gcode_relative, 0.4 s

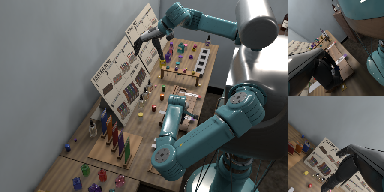R 482 14 379, 0 0 -100, 100 0 0, 96, tips 15 -12 123, 21 106 124, 4 106 125. L 300 47 77, 0 1 -100, -4 100 1, 4, tips 17 -32 106, 18 -61 108, 6 -41 74. Base. Camera 148 934 1030, 27 -69 -67, -93 -36 0

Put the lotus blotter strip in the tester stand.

T2 G91 G1 X-7.7 Y-89.7 Z0.9 A-0.2 B0.0 C-0.5 S4.3
T2 M100 (middle) 0.0 -0.3 1.1
